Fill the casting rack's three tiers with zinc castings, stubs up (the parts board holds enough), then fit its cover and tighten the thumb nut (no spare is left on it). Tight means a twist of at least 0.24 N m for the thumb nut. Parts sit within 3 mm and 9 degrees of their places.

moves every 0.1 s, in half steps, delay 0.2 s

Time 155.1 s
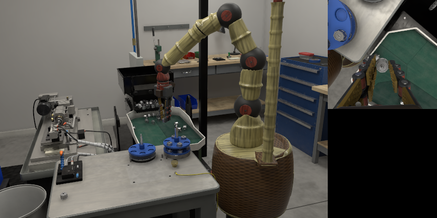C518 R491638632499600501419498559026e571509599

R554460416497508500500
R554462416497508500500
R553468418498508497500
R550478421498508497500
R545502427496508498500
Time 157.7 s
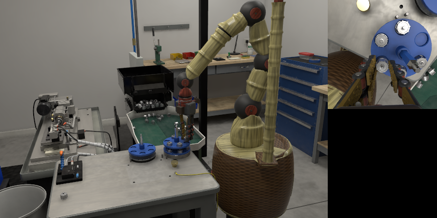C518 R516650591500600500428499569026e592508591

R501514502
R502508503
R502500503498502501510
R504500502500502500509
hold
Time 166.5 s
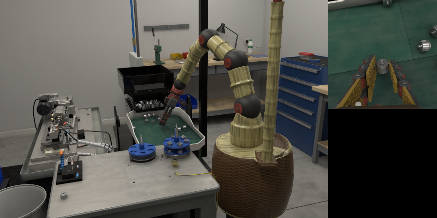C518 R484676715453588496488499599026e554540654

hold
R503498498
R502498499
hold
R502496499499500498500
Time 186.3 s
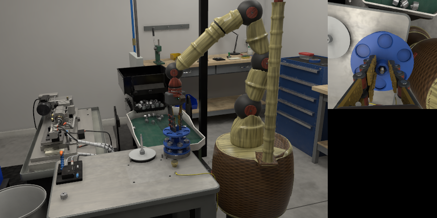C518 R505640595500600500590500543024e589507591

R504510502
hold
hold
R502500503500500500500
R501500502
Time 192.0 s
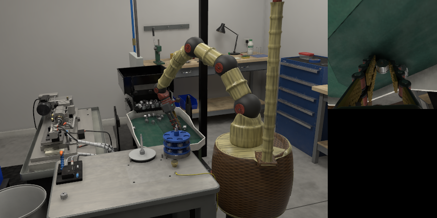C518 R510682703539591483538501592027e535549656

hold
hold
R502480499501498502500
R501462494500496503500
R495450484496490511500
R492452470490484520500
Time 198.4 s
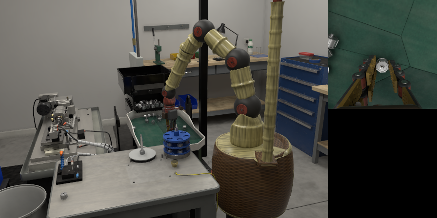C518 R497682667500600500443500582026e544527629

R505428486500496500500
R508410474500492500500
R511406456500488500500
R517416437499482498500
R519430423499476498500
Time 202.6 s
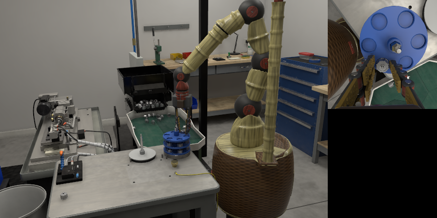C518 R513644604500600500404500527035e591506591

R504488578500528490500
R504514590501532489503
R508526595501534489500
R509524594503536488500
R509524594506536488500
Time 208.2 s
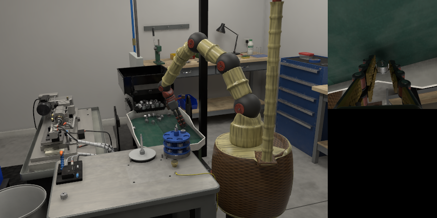C518 R518677710540592497507501600026e540543653

R485478464489486531500
R486490465490486533500
R486494465491486535500
R486496465491484535500
R485496464491484535500
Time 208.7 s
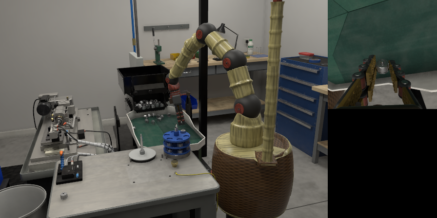C518 R514671701514599491492510599026e550532646

R485496464494486535500
R486494465494486535500
R488496464496484534500
R485498464497484535500e521494501
R485504464498486537500e519502505
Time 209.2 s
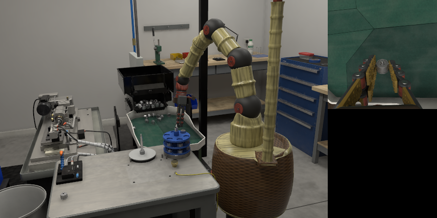C518 R510670692485598485475511596026e559526642

R484510467500488536500e516510511
R487526467499488531500
R490536475501490527500
R493540485501494517500
R500534493500498507511
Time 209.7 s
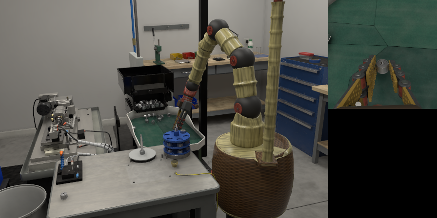C518 R506675683459589480461502592026e563527642

R502518496
hold
hold
hold
R502498499
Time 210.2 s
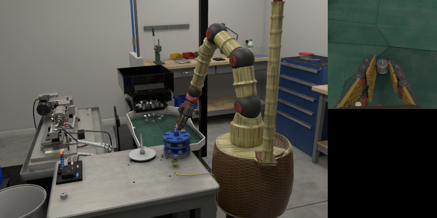C518 R505681682454586480459500591028e563532647

hold
hold
hold
R500496497502500493500
R503498498506500485500
R503498498510500477500
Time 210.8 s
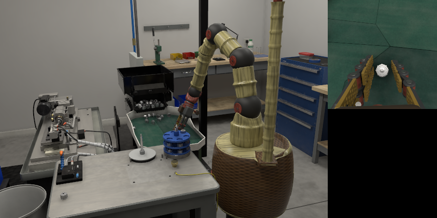C518 R505681682454587480459500591038e563533647

R503498498514500472500
R502498499514500469500
R502498499513500467500
R502500499513500467500
R502500499514500469500
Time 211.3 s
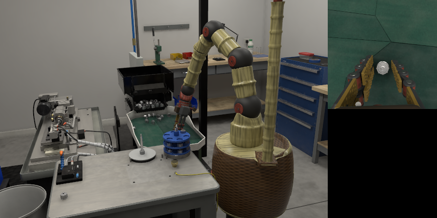C518 R506682682474596488459500591038e557528642

R502498499513500475500
R502496499511500481500
R503498498504500489500
hold
hold
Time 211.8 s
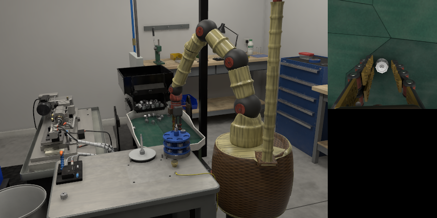C518 R505682682498600500459499591038e548527637

hold
R502496499500500500462
hold
hold
hold
hold
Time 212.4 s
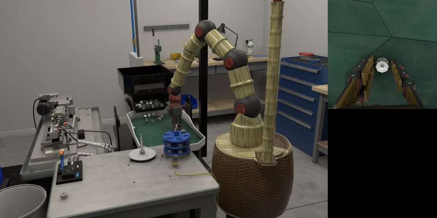C518 R506682682500600500459500591037e548528638

R500496497
hold
hold
R502496499
hold
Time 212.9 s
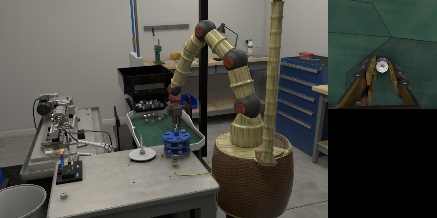C518 R506682682500600500459500591026e548528638

hold
R502478499
R502454496
R501426484
R499412466
R495414441500502500500
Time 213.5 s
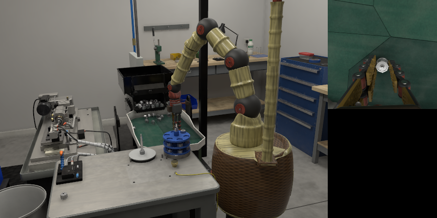C518 R506676681500600500459500591026e550525635

R493428419
R491440406499504498500
R490446402
R492448401497502500500
R491450401497502500500
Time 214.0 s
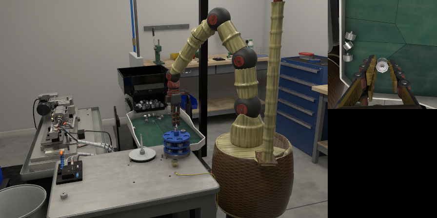C518 R504656662500600501461499592026e560514617

R491450401497504500500
R491450401
R490450399497504500500
R490450399
R490448402496502501500
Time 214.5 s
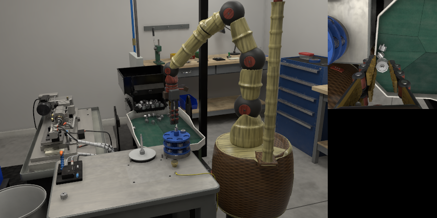C518 R501643635500600501463499593026e572507601

R490448402496504501500
R491450401
R490452402497502500500
R491456403497502500500
R491468406497504500500
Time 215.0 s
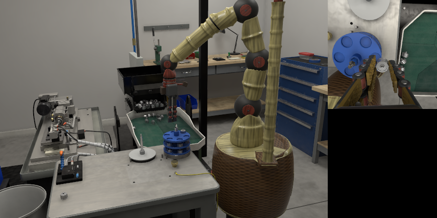C518 R498630608500600501466499594026e585505592

R491494416
R492522431
R497550460
R500566487497502500500
R503562500
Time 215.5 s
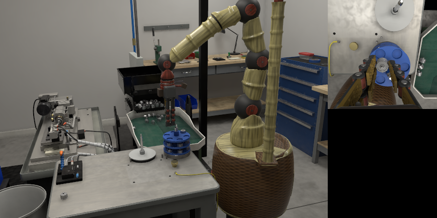C518 R496629586500600501468499595026e586504590

R502546503
R504522502
hold
hold
hold
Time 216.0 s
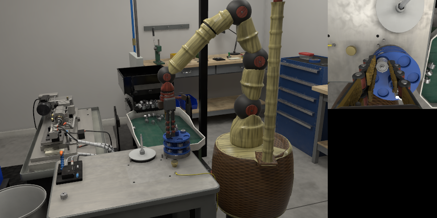C518 R496641585500600500469500595026e577506590

R501498502
hold
R502498503
R502498506
hold
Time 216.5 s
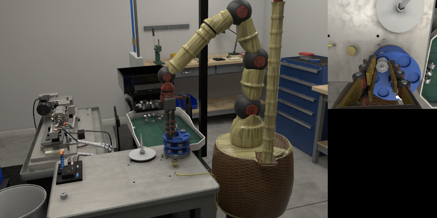C518 R496641585500600500469500595026e577506590

hold
hold
R503506500
R503516500
R504520502
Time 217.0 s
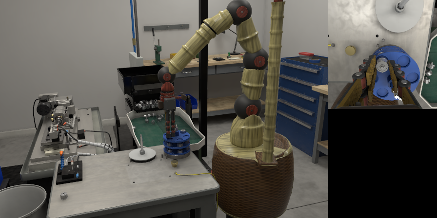C518 R496641586500600500469500595026e577506590

R502516503498500501510
R501508502498500501509
hold
hold
hold
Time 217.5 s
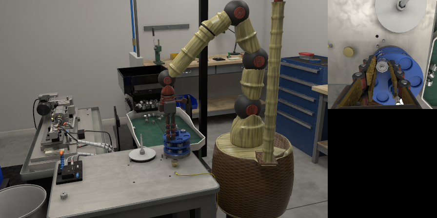C518 R496645586500600500469500595026e574507590

hold
hold
hold
hold
hold
R503482500
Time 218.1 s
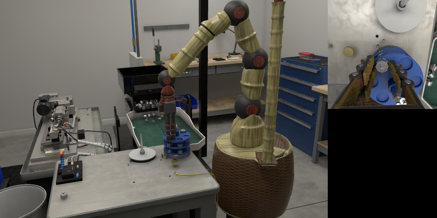C518 R496645586500600500469500595034e574507590

R502460503
R502426509501498502500
R502408519501494502500
R493424550503486500500
R488456585507478500503
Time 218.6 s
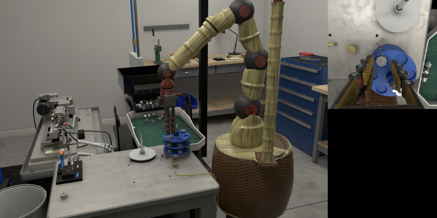C518 R495634586499600501468499595035e580506590

R482490605510472500500
R482510607510470500500
R485518608510470500500
R485520608512470499500
R486520609513470500500
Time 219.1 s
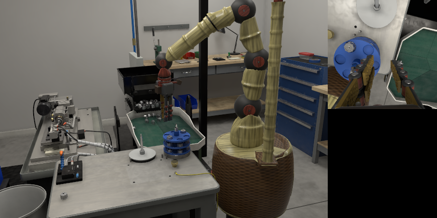C518 R491628610498600506447494585035e582505592

R485520608513470500500
R485520608512470499500
R485520608512472499500
R485522608513472497500
R485522608513470497500
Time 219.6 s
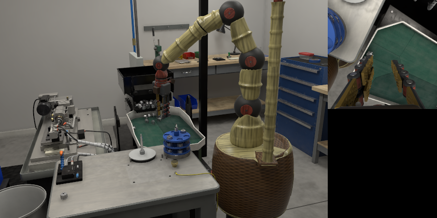C518 R486634639497599513426489566038e571507598

R483520606513470497500
R483520606513470497500
R483520606513470497500
R486520607514472495500
R485520605514472495500
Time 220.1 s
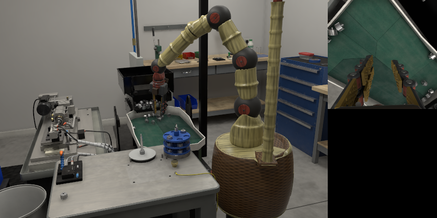C518 R481641668495597522410486542038e559512609

R483520606514470495500
R483520606514470495500
R485520605514472495500
R484520603514472495500
R482520605512472493500
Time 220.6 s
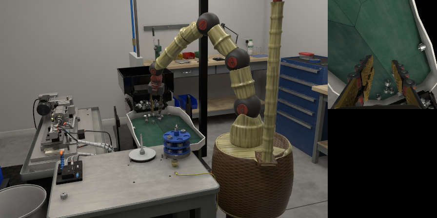C518 R475647697493595530402488515038e549519623

R482520605514472492500
R484522603514472492500
R484528598512474493500
R487538588512476493500
R492558562509482495500
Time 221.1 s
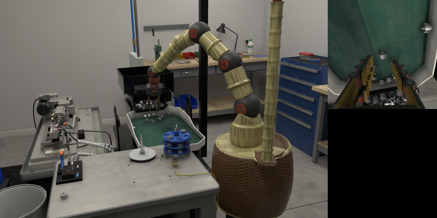C518 R470654726492593537401496489038e541530638

R497572535506490498500
R500566513
R501546502
R500522497
R502506496503500500500
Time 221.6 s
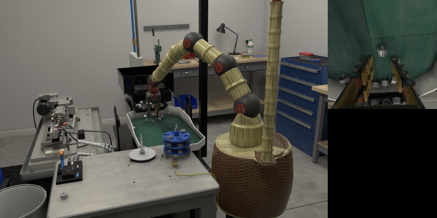C518 R468670738491591540402500478038e534542650

hold
hold
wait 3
R502494496
hold
hold
